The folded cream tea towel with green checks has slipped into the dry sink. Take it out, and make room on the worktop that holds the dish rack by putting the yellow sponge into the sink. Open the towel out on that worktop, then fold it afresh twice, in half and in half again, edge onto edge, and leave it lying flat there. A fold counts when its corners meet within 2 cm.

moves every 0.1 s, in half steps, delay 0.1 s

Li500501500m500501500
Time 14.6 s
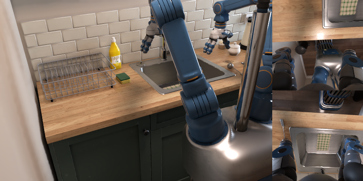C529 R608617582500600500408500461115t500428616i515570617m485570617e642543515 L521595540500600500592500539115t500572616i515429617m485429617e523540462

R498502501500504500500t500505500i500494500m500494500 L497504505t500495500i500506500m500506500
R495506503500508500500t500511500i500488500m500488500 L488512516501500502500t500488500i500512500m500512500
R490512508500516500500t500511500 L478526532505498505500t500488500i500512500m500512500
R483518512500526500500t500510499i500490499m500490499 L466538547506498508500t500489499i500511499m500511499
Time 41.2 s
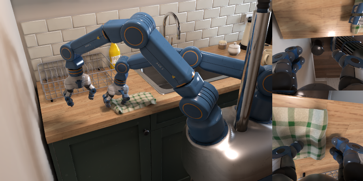C529 R465662524475597507410479461064t500455616i515541617m485542617e554598505 L432632486500600500592500539067t500545616i515456617m485456618e498552455

hold
hold
Rt500499500
hold
hold
Rt500500501
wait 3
R500498500t500501500
R498494500
R498480500
R497462497501500502500
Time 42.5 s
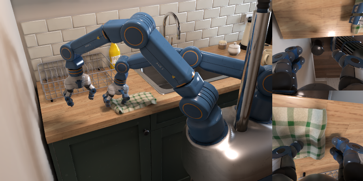C529 R465661524475597507410480461063t500456616i515541617m485542617e554598504 L432632486500600500592500539067t500545616i515456617m485456618e498552455

R500452498
R512452503500500498500
R529460515496500491500
R555474528495500480500
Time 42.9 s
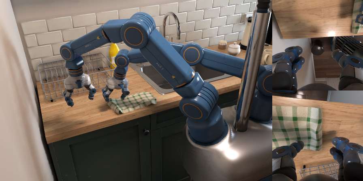C529 R466651525475597507410480461062t500457616i515542617m485542617e556592505 L432632486500600500592500539067t500545616i515456617m485456618e498552455

R575486537493500471500
R587494542490500467500
R589496542491500471500 L502500500
R585496541 L505500503
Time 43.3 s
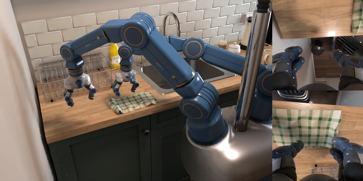C529 R483649533496600501408497462062t500457616i515542617m485542617e560587512 L432632486500600500592500539067t500545616i515456617m485456618e498552455

R587498540 L512500509
R591496541e565422528 L531504526
R592496543 L547508542
R594496546 L562512556
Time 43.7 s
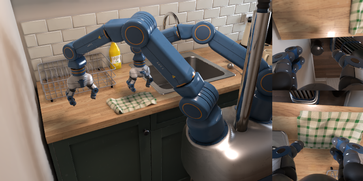C529 R500648541499600500408499461062t500457616i515542617m485542617e571573518 L435633489500600500592500539067t500545616i515456617m485456618e499551455

R594496546 L570514567
R592496545 L576514570
R592496543 L576514568
R592496543 L574514568
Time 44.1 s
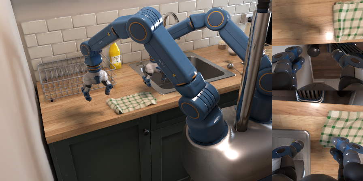C529 R523648553499600500408499461062t500457616i515542617m485542617e590560524 L452636505500600500592500539067t500545616i515456617m485456618e505548459

R590496543 L574514568e508498518
R589496542 L574514568
R577498537 L575516566
R557498526 L574516568
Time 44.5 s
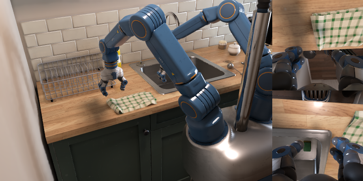C529 R543647562499600500408499461062t500457616i515542617m485542617e603555528 L469640520500600500592500539067t500545616i515456617m485456618e507548465

R535498517 L571518565500500500500
R515498508 L566522559500500502500
L562526556
L561528554500500502500
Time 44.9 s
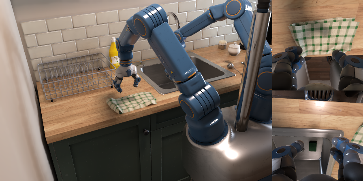C529 R550647566500600500408500461062t500457616i515542617m485542617e606554528 L485644535499600499592501539067t500545616i515456617m485456618e510550475

L559530552
L556528551500500502500
L549526545
L536520529500500502500
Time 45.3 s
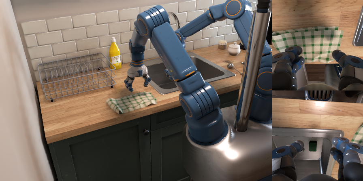C529 R550647566500600500408500461062t500457616i515542617m485542617e606554528 L496650545498600499592503539067t500545616i515456617m485456618e512553483

R500500498 L522510518
L510502509
hold
L500500498
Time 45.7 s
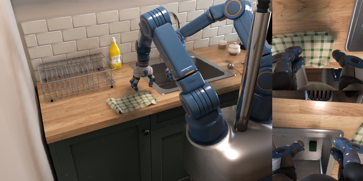C529 R550647565500600500408500461062t500457616i515542617m485542617e606554528 L502653550497600498592504539067t500545616i515456617m485456618e515555488

hold
hold
L500498500500544500500t500499500i500501500m500501500
L500500500498588500500t500498500
L499500498496600499500t500495499i500504499m500504499
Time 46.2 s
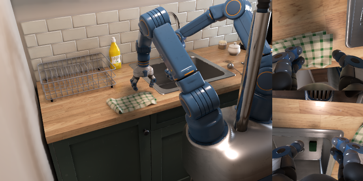C529 R550647565500600500408500461062t500457616i515542617m485542617e606554528 L502653550496600499599504516066t500545616i515456618m485456618e514555488

L499500498497600497500t500499500i500501500m500501500e472510489
L500498500497602497500t500496499i500504499m500504499
L500498500496602499500t500501500i500500501m500500501
L500500498496600499500m500499500
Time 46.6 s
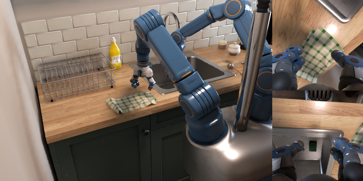C529 R550647565500600500408500461062t500457616i515542617m485542617e606554528 L502653550497600498575501434060t500542616i515459617m485459617e508557485

L500500500497600497500i500499500m500499500
L500500500497600497500
L500500498498602500500
L500500498498602500500
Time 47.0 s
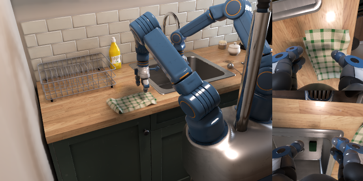C529 R550647565500600500408500461062t500457616i515542617m485542617e606554528 L502653550497600499506499400062t500543616i515458617m485458617e504559484

L500498500496600499500e477516492
L500498500496600499500
L500500500497600497500
L502500499497600497500
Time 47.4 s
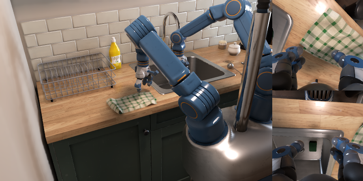C529 R550647565500600500408500461062t500457616i515542617m485542617e606554528 L502653550497600499434497425063t500543616i515458617m485458617e499562482

L498502500496594499500
L492516500499558498500
L485532501501520496500
L482540500503502497500
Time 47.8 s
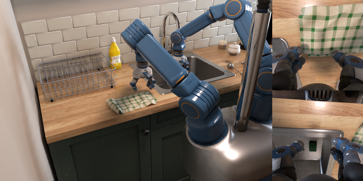C529 R550647565500600500408500461062t500457616i515542617m485542617e606554528 L500656550498600499408497461063t500543616i515458617m485458617e497565482

L484540500503498497500
L490532498
L496520499500500500500
hold
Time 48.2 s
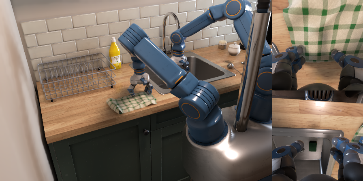C529 R550647565500600500408500461062t500457616i515542617m485542617e606554528 L497664550500600500408500461063t500543616i515458617m485458617e493570484

hold
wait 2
L500500498
L503502495
L509502482
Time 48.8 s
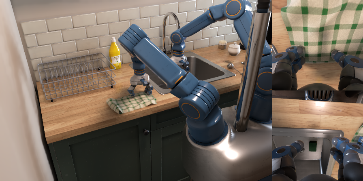C529 R550647565500600500408500461062t500457616i515542617m485542617e606554528 L498664550500600500408500461063t500543616i515458617m485458617e493570484

L514500468
L515500463
L516500461
L515498465
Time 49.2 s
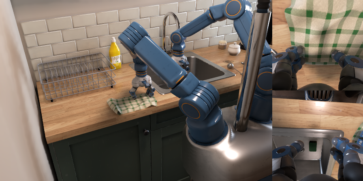C529 R550647565500600500408500461062t500457616i515542617m485542617e606554528 L500665543499600500408500461063t500543616i515458617m485458617e494565479

L511500470e498490481
L506500483
hold
hold
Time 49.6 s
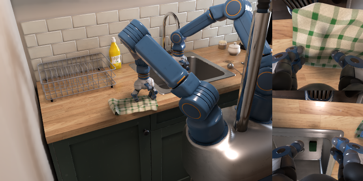C529 R550647565500600500408500461062t500457616i515542617m485542617e606554528 L502665538499600500408500461063t500543616i515458617m485458617e494564477

hold
hold
hold
L500490498t500499500
L502482500500502500500t500496500i500503500m500503500
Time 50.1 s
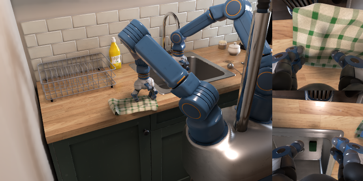C529 R550647565500600500408500461062t500457616i515542617m485542617e606554528 L502664538500600500408500461063t500543616i515458617m485458617e494563476

L506484508500510500500t500492499i500506499m500506499
L511490513500518500500t500491498i500508499m500508499
L514496518500524500500t500501500i500501500m500501500
L516500520500526500500i500498501m500498501
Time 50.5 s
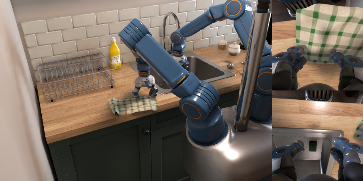C529 R550647565500600500408500461062t500457616i515542617m485542617e606554528 L504662540500600500404500471051t500537615i515463616m485463617e495564477

L513506514500518500500
L507512506500510500500
L501514502m500499500
L500514500
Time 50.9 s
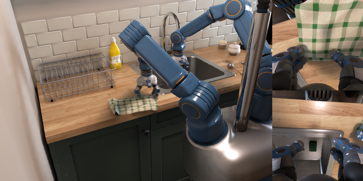C529 R550647565500600500408500461062t500457616i515542617m485542617e606554528 L506663543500600500402500483058t500541616i515461617m485461618e494566480

L500508498
hold
hold
L500502500
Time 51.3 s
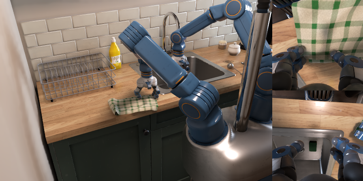C529 R550647565500600500408500461062t500457616i515542617m485542617e606554528 L506665543499600500402499483058t500541616i515461617m485461617e494566480

Lt500498501i500503500m500503500
Lt500495500i500505500m500505500
L500500500
Lt500495500i500505500m500505500
Lt500495500i500505500m500505500
Lt500495500i500505500m500505500
